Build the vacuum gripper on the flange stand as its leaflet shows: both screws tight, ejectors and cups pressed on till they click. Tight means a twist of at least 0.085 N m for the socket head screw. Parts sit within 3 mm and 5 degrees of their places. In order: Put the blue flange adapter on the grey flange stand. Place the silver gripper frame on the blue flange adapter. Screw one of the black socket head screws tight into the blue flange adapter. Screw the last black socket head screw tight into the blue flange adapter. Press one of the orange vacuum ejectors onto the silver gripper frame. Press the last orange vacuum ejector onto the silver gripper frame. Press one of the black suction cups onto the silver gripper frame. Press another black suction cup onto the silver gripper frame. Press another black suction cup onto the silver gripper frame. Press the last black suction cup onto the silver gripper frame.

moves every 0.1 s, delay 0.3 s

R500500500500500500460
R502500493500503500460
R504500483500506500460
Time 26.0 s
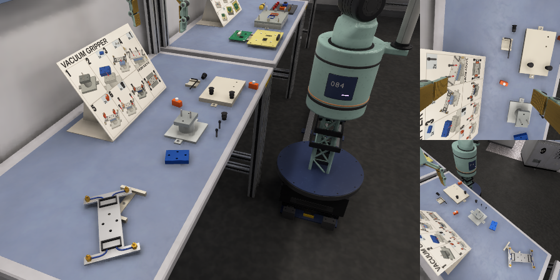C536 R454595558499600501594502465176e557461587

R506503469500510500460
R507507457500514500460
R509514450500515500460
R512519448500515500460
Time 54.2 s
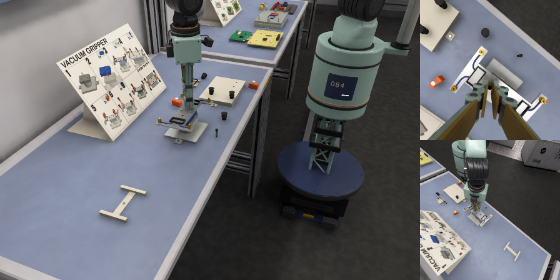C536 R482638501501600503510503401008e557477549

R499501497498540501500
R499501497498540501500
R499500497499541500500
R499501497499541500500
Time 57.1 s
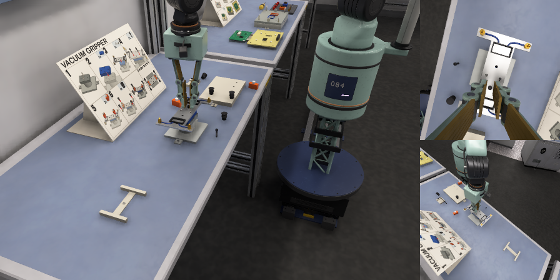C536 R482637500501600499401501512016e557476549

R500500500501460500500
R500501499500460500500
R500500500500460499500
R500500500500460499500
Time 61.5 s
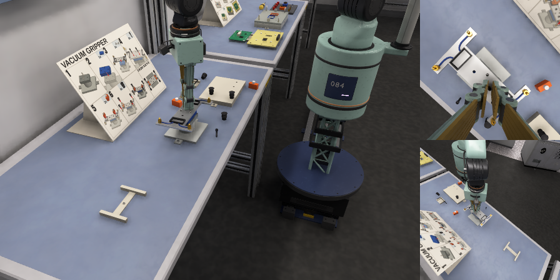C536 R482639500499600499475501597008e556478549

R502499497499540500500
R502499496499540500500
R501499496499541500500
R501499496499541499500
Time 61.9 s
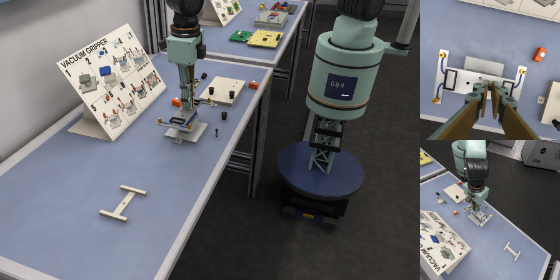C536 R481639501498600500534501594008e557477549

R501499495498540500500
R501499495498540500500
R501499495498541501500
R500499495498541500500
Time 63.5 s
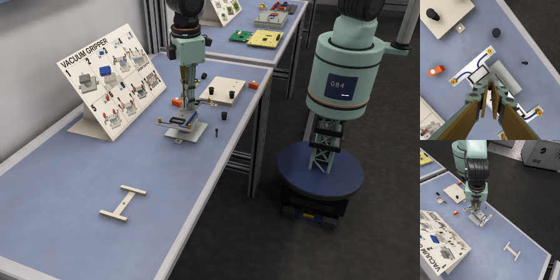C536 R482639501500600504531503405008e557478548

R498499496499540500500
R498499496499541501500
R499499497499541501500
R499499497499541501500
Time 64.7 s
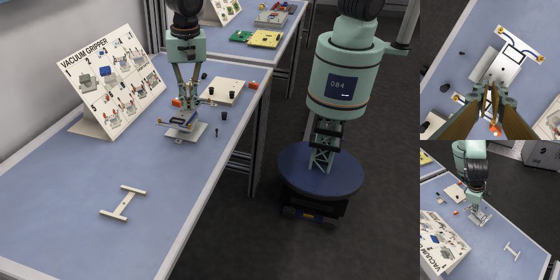C536 R482639501502600500400502497008e556478549

R500499498499539500500
R500499498499526500500
hold
hold
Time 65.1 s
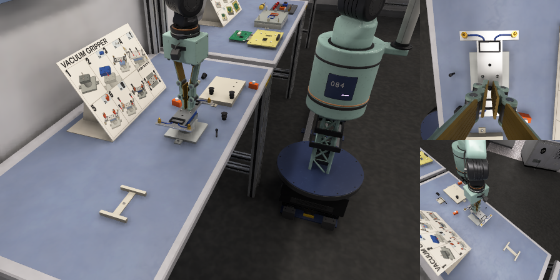C536 R482639500501600499416501555008e556478549

hold
R500499498500500500514
R500499498500500500507
hold
hold
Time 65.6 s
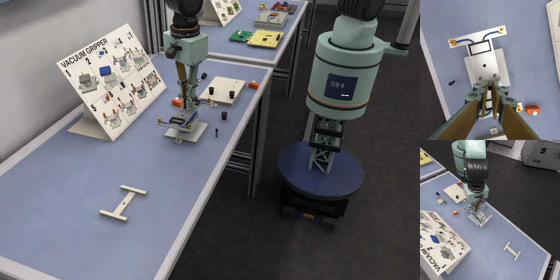C536 R482639500501600499426501567008e556478549

R500499499499493500500
R500497500499476500500
R501495501500464500500
R501496501500461500500
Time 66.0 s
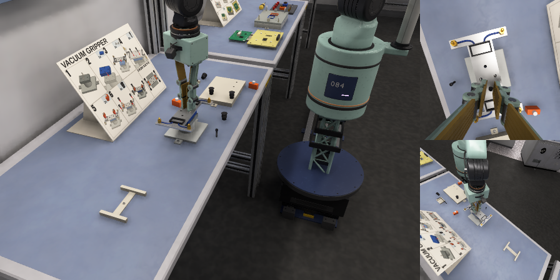C536 R482639500501600499425501566015e556478548

R500498500500460500500
R499500500500460500500
R500500500501460500500
R501500500501460500500
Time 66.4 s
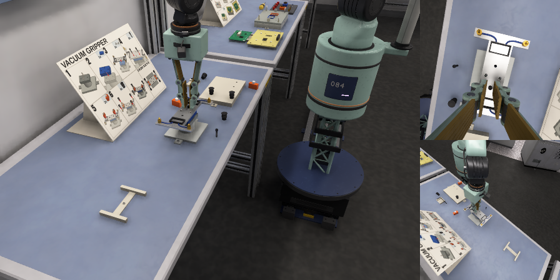C536 R482637500501600499402501518016e557476549

R501500500500460500500
R500500500500461500500
R500500500500461500500
R500500499500460500500
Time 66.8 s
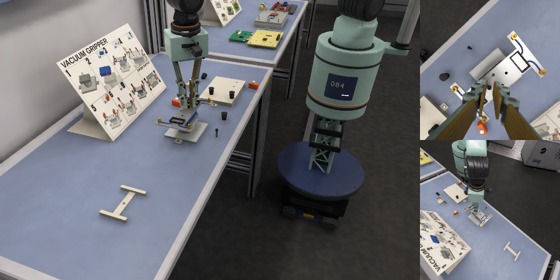C536 R482637500501600500410501457015e557476549

R499499500500460500500
R499499500501460500500
R500500500501461500500
R501501500500460499500
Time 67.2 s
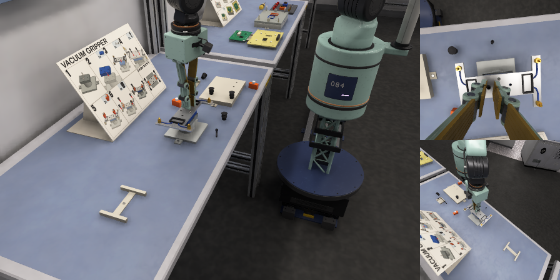C536 R482637500501600501451501413015e557476549

R500500501500460499500
R499500501500460500500
R500500500500461500500
R501500500500461500500
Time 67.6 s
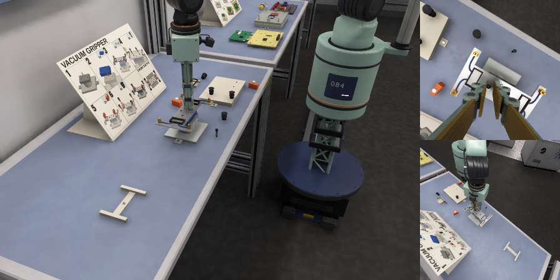C536 R482637500500600502511502401015e557476549

R501500499500460500500
R500499499500460500500
R499500500500460500500
R499500500500461500500
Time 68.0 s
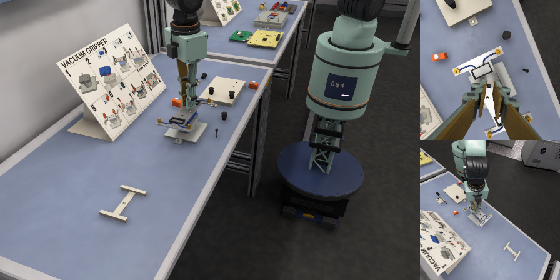C536 R482637500499600502566502425015e557476549

R500500500500461500500
R500500500501460500500
R500500500500460500500
R500500500500460500500
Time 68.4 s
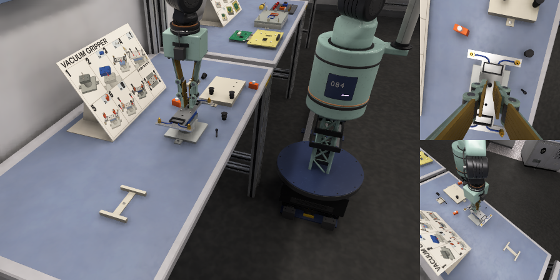C536 R481637500499600501597502477015e557476549

R500500501500460500500
R500500500500461500500
R500500500500460500500
R501500500500460500500
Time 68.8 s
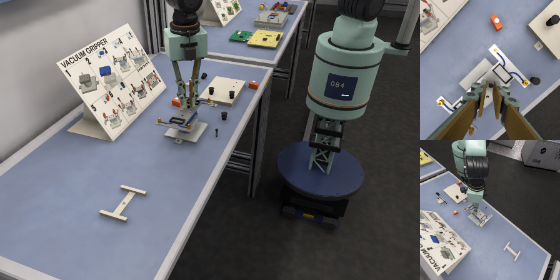C536 R482637500498600500592502538015e557476549

R501500500500461500500
R500500500500461500500
R500500500500460500500
R500500500500460500500
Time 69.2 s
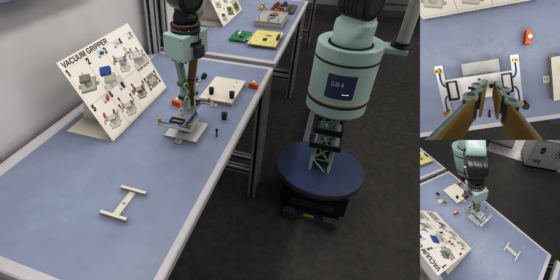C536 R482637500498600499553501585015e557476549

R500500500500460500500
R500500500500461500500
R500503500500473500500
R500505500500489500500
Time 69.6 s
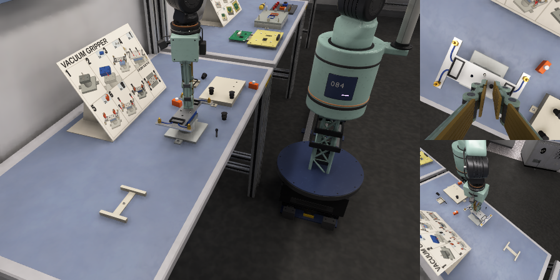C536 R482637500499600499494501600015e557476549

R500505500
R500505499500501500485
hold
hold
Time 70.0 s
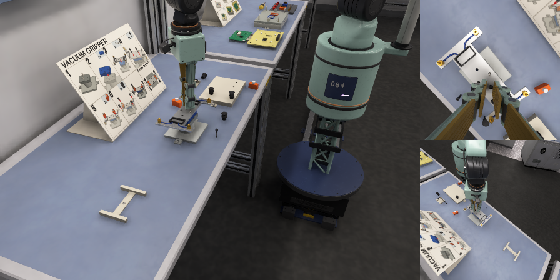C536 R482638500499600498462501592015e557477549

hold
hold
hold
hold
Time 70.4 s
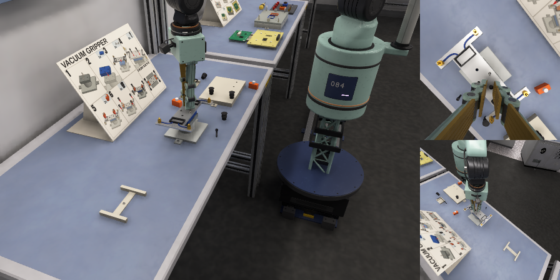C536 R482638500499600499462501593016e557477549

hold
hold
R500504499500513500500
R500504499500530500500
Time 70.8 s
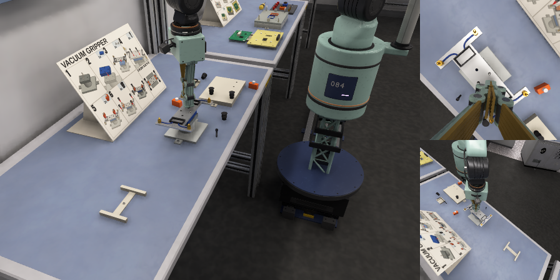C536 R482638500499600499462501593000e557477549

R500504499499538500500
R501504499499540500500
R501505499499541500500
R501505500500541500500
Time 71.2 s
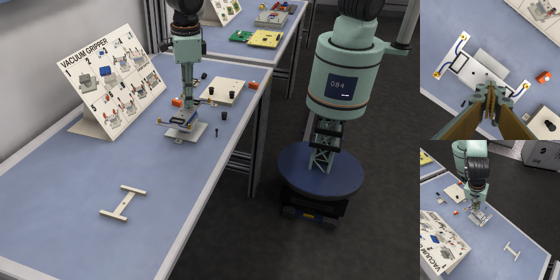C536 R482638500499600499490500600000e557477549

R501505500500541500500
R502505499499541499500
R502506499499541499500
R502506500500541500500
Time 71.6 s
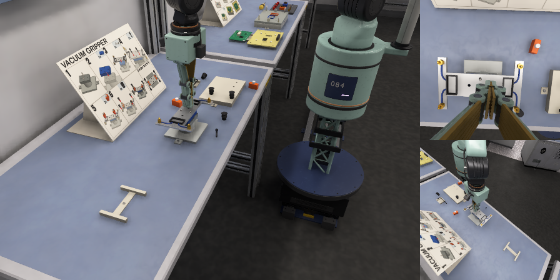C536 R481638500497600500549502587000e557477549

R502505499500541500500
R502505499499541499500
R502505499499541499500
R502505499500541500500
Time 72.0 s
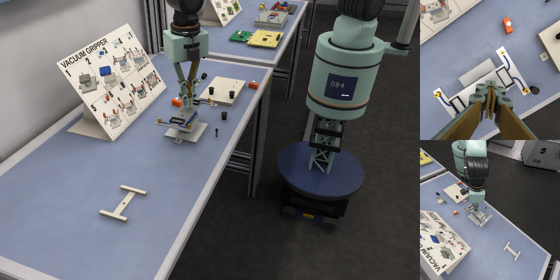C536 R481638500497600501591502542000e557477549

R502505499500541500500
R502505499499541500500
R501505500499541499500
R501505500500541499500
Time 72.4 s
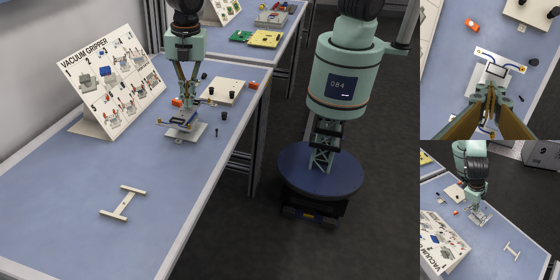C536 R481638500497600502598503481000e557477549

R501505500500540499500
R502505499499541500500
R501505499499541500500
R502505499500541499500
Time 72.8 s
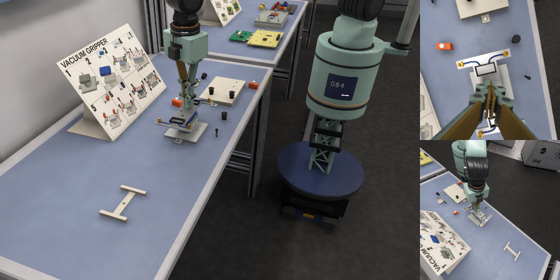C536 R481638500499600502569503428000e557477549

R502505499500541499500
R502505499499541500500
R502505499499541500500
R501505499499541500500
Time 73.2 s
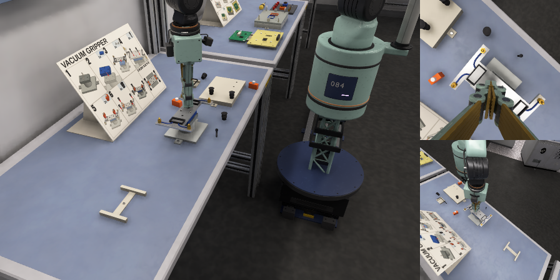C536 R481638501500600503515503401000e557477549

R501505499500541500500
R501505499500541500500
R502505498499541499500
R502505498499540500500
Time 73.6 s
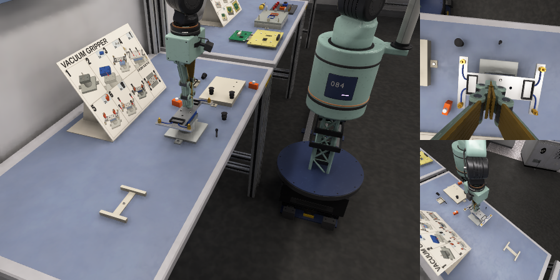C536 R482638501500600501455501411000e557477549

R501505499499541500500
R501505499499541500500
R501504500499541499500
R502504499500541499500
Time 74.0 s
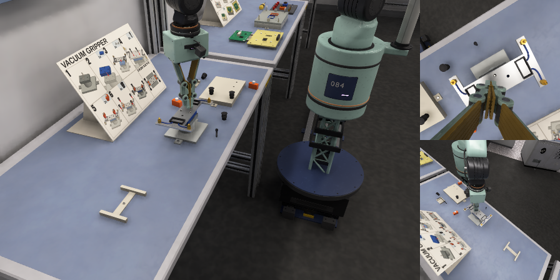C536 R482638500501600501412501453000e557477549

R502504500500541500500
R502504500500541500500
R502504500499541500500
R501504500499538500500
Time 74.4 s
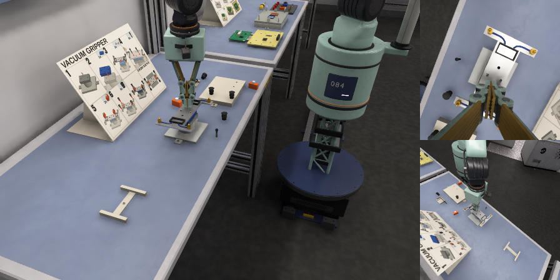C536 R482638500501600500401501514000e557477549

R501504500500524500500
hold
hold
hold
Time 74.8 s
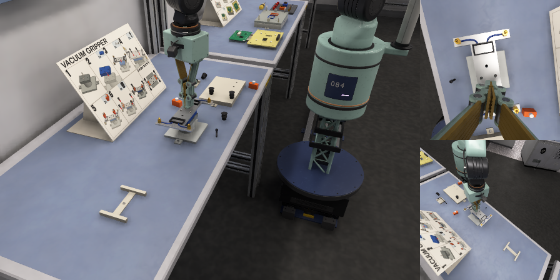C536 R482638500500600498424501565000e557477549

R502504499500501499514
R502504500500501499511
hold
hold
hold
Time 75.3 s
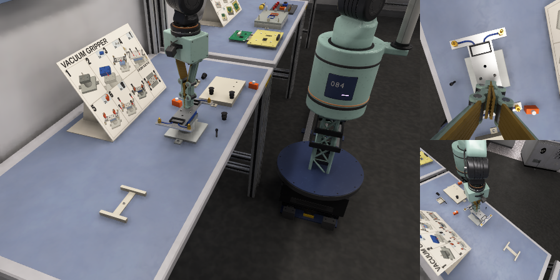C536 R482638500500600499426501567000e557477549

hold
R500500500500499500500
R500492499500496500500
R500489500500488500500
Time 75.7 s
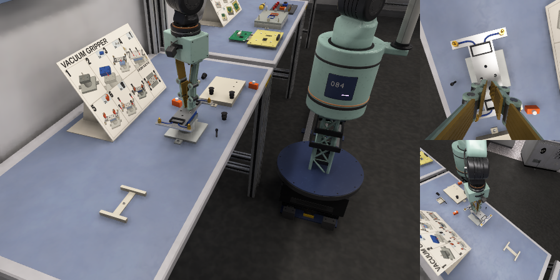C536 R482638500500600499426501567016e557477549

R500492501500477500500
R499497500500469499500
R499498500500465499500
R500498500500463500500
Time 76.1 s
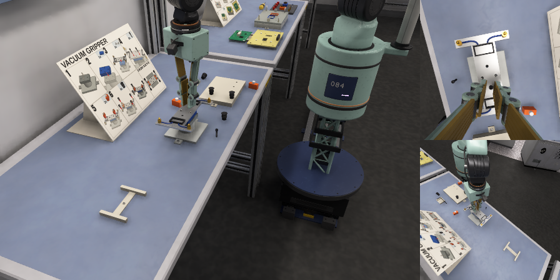C536 R482635500500600499420501560017e558475549

R500497500500463500500
R500497500500463500500
R500498500500463500500
R501498499500463500500
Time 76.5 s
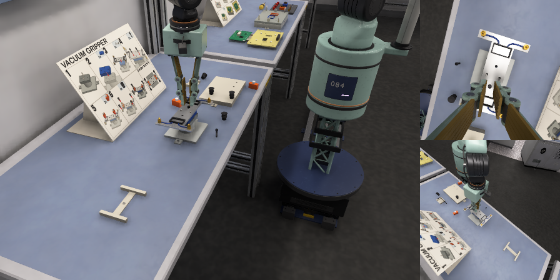C536 R482634500501600499401501511017e558475550

R500498500501463500500
R500498501501463500500
R500499500500463500500
R500499500500463500500
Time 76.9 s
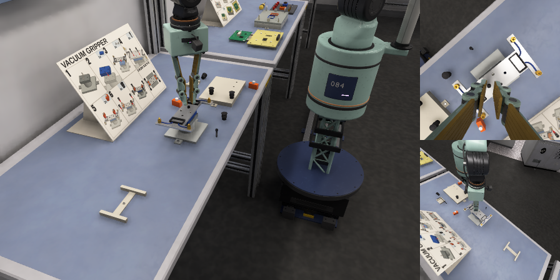C536 R482633500501600500411501455017e559474550

R499499500500463500500
R499498500500462500500
R499498500500463500500
R500498500500463500500
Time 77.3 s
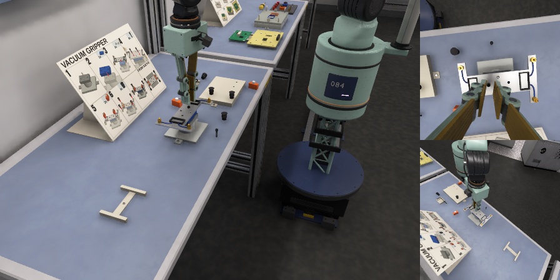C536 R482632500501600501449501414017e559474550

R501498500501463500500
R501498500501463500500
R500498500500463500500
R500499500500463500500
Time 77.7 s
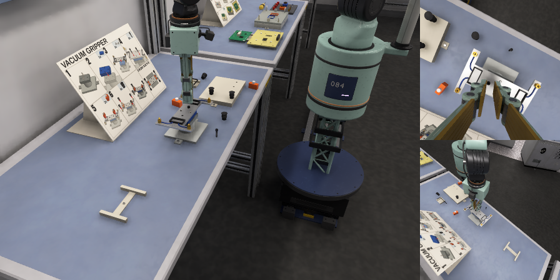C536 R482632500500600501505501400017e559474551

R500499500500463500500
R500498500501463500500
R500498501501463500500
R500499501500463500500
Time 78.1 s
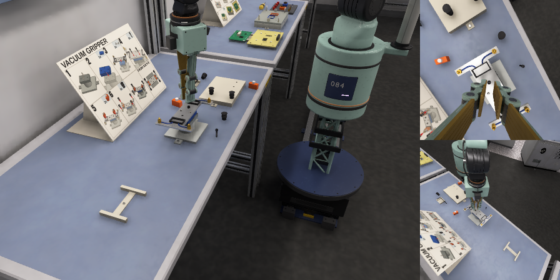C536 R482631500499600502559502419017e560473551

R500499501500463499500
R500499500500463499500
R499499500500463500500
R499499500500463500500
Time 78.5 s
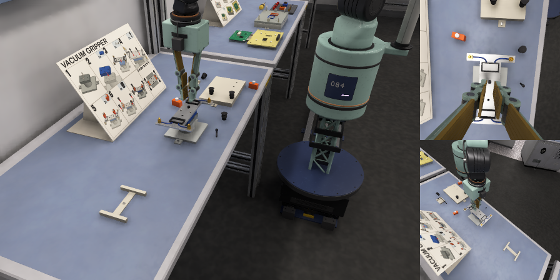C536 R482630500498600502594502465017e560473551

R500498500500463500500
R500499500500463500500
R500500500500463500500
R500501500500463500500
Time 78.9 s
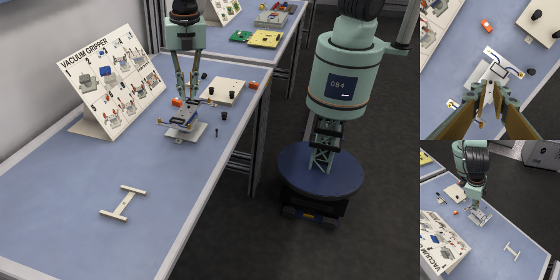C536 R481629500498600500598502521017e560473551

R500502500501463500500
R500501501500463500500
R501502500500463500500
R501501500500463500500
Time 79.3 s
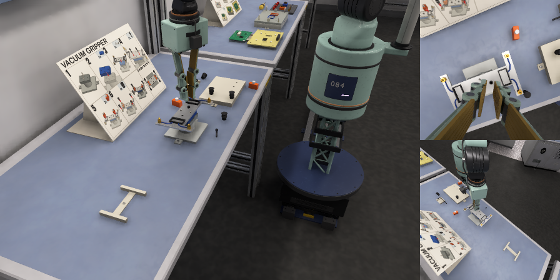C536 R481629500498600499570502571017e560473551

R501501499500463500500
R500501500500464500500
R500502500500467500500
R500504500500474500500
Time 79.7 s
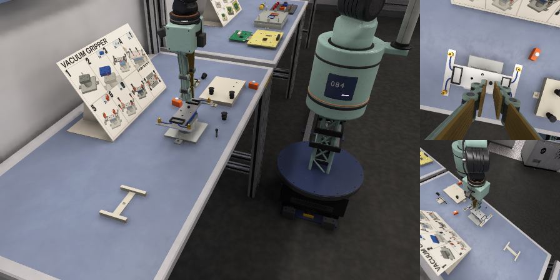C536 R482630500499600499520501598017e560473551

R500508500500483500500
R500508500500491500500
R500505500
hold
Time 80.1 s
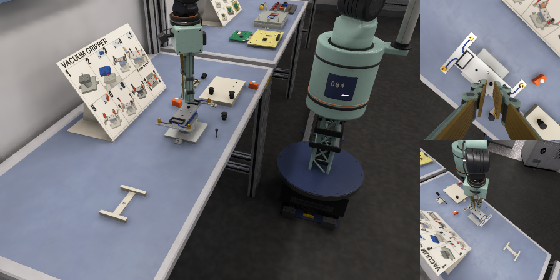C536 R482631500499600498471501596017e559473551

R500499500
hold
R500502500
R499507501
